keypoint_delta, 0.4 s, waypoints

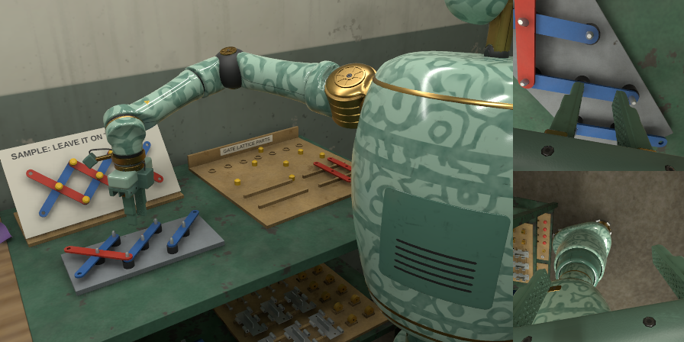R 704 296 908, 0 100 0, 82 0 -57, 110. L -281 544 946, -1 100 0, 28 0 96, 32. Base. Camera 628, -1 42 91, 100 3 0

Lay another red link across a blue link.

R501500500499500501499501501 L629501596513499493492499502 B500500500
